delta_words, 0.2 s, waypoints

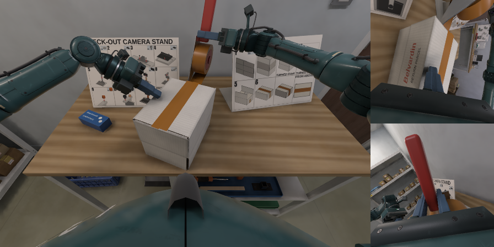R 60 192 592, -92 0 39, 37 35 86, 22. L -92 304 402, 76 65 6, 64 -72 -27, 0. Base. Head 0 48. Camera 1358, 0 74 67, 100 0 0

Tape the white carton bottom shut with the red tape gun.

R left 1 up 5 tipnear 1 tipleft 1 close 22 L down 4 away 1 tipaway 0 B500500500
